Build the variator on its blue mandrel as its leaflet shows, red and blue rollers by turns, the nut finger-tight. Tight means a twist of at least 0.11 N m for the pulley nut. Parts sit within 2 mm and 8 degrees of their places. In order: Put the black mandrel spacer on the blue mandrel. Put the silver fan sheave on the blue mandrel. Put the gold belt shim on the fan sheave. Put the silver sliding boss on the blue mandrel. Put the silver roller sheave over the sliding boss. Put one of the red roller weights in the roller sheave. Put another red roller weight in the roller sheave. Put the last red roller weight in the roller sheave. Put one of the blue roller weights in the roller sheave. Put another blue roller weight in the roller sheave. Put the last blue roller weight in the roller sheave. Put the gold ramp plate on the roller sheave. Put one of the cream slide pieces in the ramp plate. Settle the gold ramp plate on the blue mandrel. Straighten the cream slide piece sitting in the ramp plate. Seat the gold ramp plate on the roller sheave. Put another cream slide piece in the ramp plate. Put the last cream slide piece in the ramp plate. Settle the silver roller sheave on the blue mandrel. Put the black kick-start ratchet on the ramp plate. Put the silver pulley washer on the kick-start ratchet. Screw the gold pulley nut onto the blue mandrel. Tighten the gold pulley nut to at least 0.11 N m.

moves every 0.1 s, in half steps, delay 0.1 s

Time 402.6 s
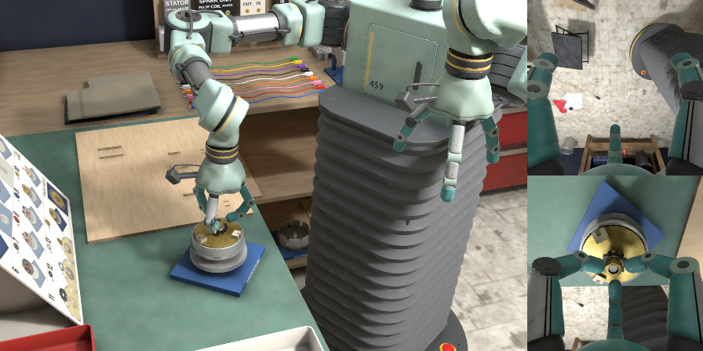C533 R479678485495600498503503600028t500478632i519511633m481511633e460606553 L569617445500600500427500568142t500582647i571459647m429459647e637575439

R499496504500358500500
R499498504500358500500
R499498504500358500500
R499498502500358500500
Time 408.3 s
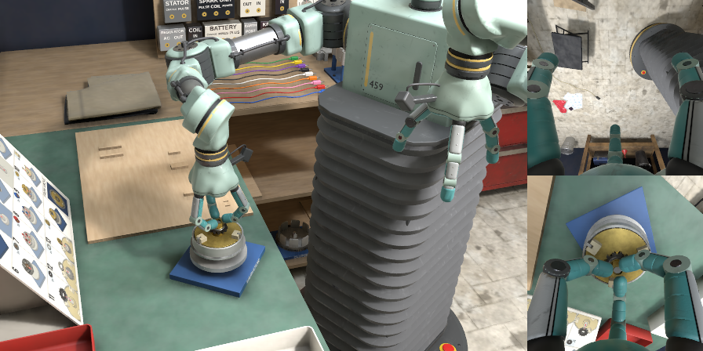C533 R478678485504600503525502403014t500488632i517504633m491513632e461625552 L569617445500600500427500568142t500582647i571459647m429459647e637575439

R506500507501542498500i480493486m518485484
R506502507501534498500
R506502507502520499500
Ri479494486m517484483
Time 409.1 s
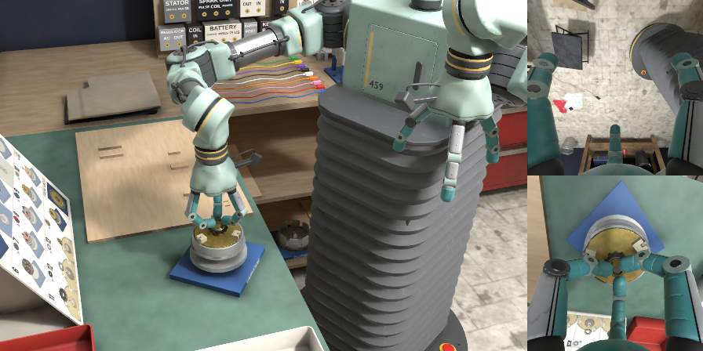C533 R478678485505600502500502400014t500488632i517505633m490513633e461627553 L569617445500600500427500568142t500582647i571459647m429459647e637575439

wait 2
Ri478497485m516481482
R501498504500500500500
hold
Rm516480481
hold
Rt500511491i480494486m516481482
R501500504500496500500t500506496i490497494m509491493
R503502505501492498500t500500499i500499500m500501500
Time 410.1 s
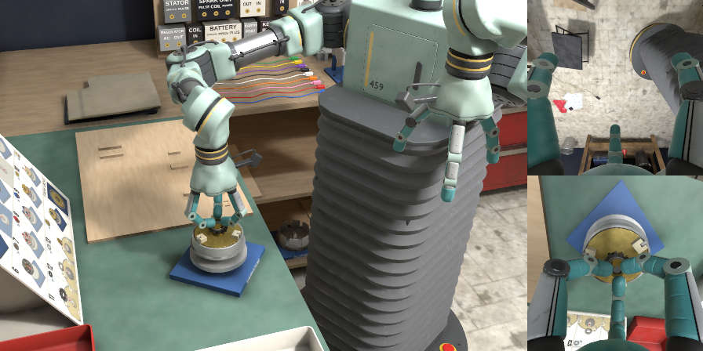C533 R479678485504600502500502400014t500488632i515507633m490511633e461627553 L569617445500600500427500568142t500582647i571459647m429459647e637575439

R504502507501470498500t500498500i502501500m499501500
R503502505501440498500t500497500i503501500m498502500
R503502505500406500500t500495500i504502500m497503500
R505500503500380500500t500492500i506504500m494502500
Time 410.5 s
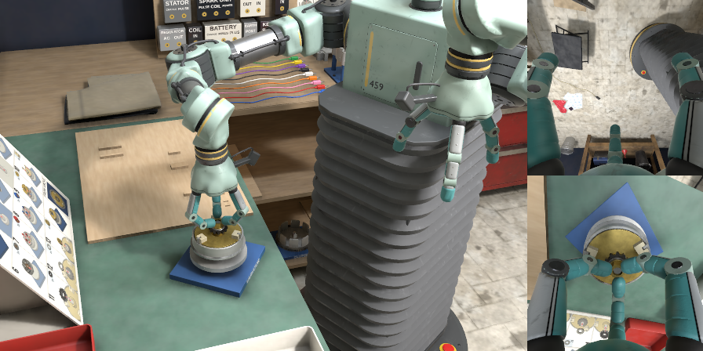C533 R479678486505600503520502402018t500486632i517508633m487513633e461624553 L569617445500600500427500568142t500582647i571459647m429459647e637575439

R504498501500364500500i503503500m494500500
R504498501500360500500t500496501i501502500m495499500
R502496501501358502500t500498501m497497500
R502496501501358502500i499500500m499498500
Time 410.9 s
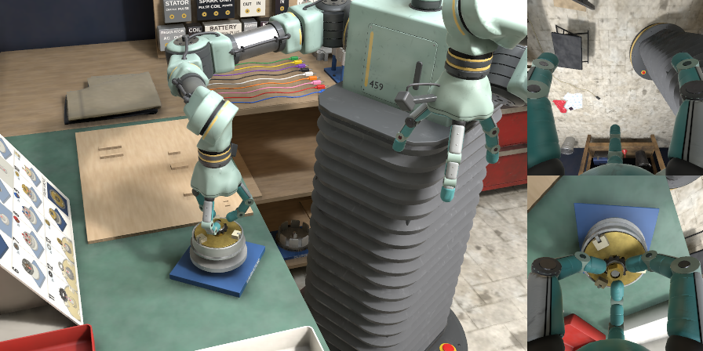C533 R479678486501600505583502444029t500479632i520511633m481513633e461618551 L569617445500600500427500568142t500582647i571459647m429459647e637575439

R501496502500358500500m501498500
R501498504500358500500m501499500
R501498504500358500500
R501498504500358500500
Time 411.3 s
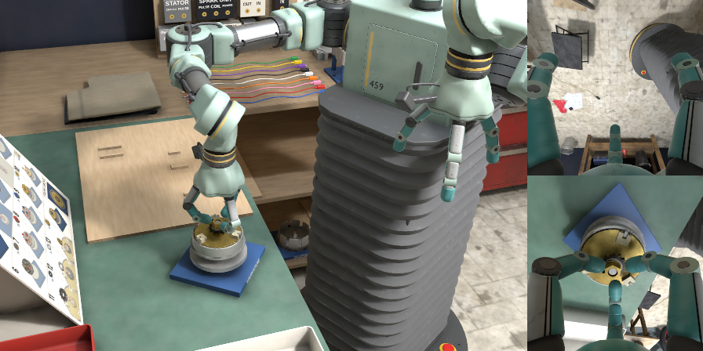C533 R479678486496600504597502523029t500478633i519511633m481511633e461612551 L569617445500600500427500568142t500582647i571459647m429459647e637575439

R501498504500358500500
R501496504500358500500
R499496504500358500500
R499496504500358500500
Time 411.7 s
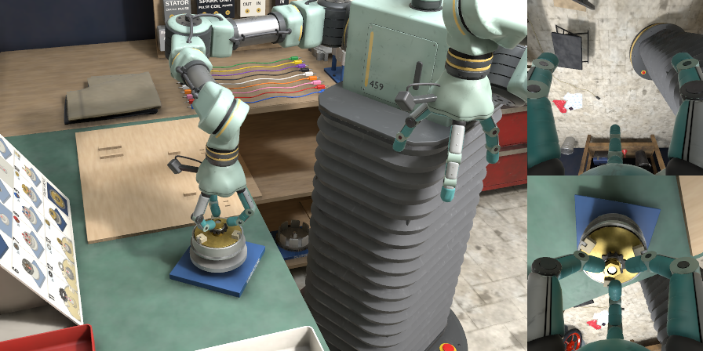C533 R479678485495600500549502587028t500478633i519511633m481511633e461607552 L569617445500600500427500568142t500582647i571459647m429459647e637575439

R499498504500356500500
R501498504498356501500
R501498504498358501500
R499498504500358500500
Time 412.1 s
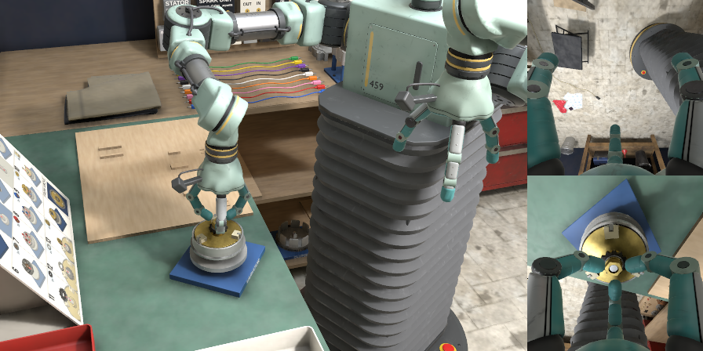C533 R479678486496600496468503595028t500478633i519511633m481511633e460604554 L569617445500600500427500568142t500582647i571459647m429459647e637575439

R499496502500358500500
R499498502500358500500
R501496502500358500500
R499498504500358500500
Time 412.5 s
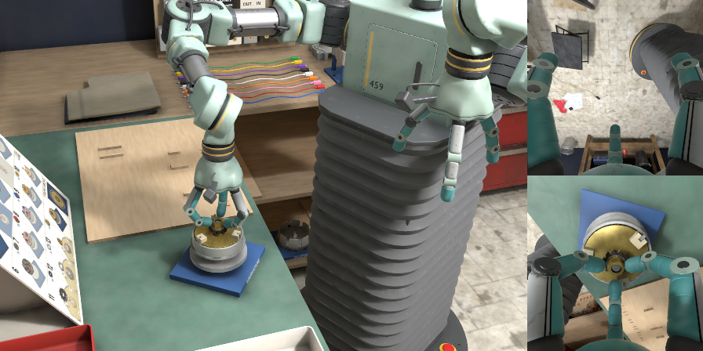C533 R479678486500600495409503541028t500478633i519511633m481511633e460601555 L569617445500600500427500568142t500582647i571459647m429459647e637575439

R501498502500364500500
R499498502500378500500t500501500i499499500m501499500
R501496502498406501500t500505500i495497500m504497500
R501496502498442501500
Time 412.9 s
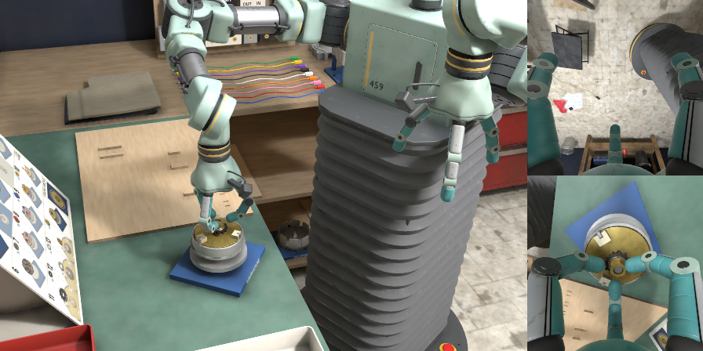C533 R479678486504600496406503466027t500478633i519511633m481511633e461599554 L569617445500600500427500568142t500582647i571459647m429459647e637575439

R501498504500472500500t500505500i495497500m505498500
Rt500504500i500500499m505498500
Rt500504500i500500499m505498500
Rt500504500m505497500
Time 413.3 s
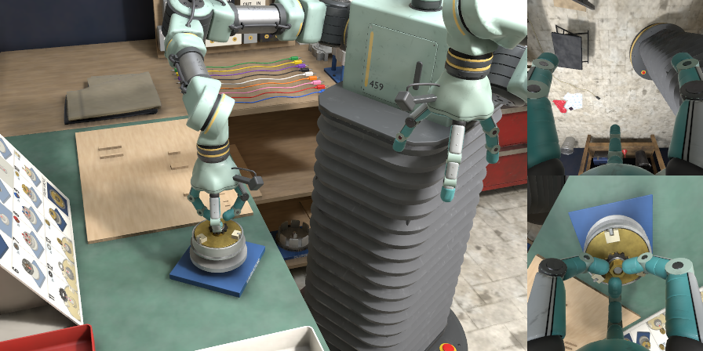C533 R479678486505600497414502449017t500484633i516510633m487508633e461599554 L569617445500600500427500568142t500582647i571459647m429459647e637575439

R501498504t500504500m500500499
Rt500504500
Rt500502500m499500499
Rt500502498i495497497m507496497
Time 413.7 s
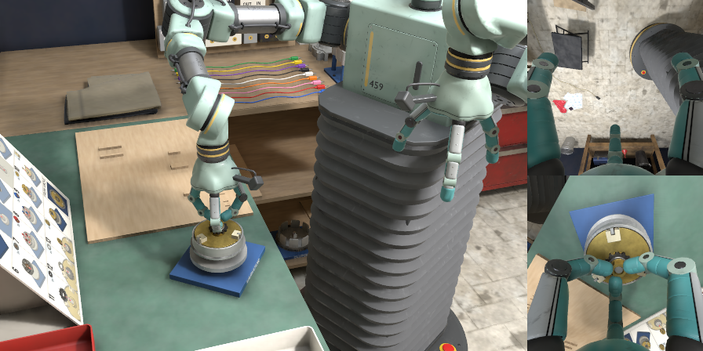C533 R479678486505600497414503449015t500489633i517510633m487508632e461599554 L569617445500600500427500568142t500582647i571459647m429459647e637575439

Rt500502497
Ri495497497
R501500502500502500500
R501500502500514500500i494498497
R501500502500530500500t500503498i493497497m507496496
R501500502500540500500t500504498i492497496m508496495
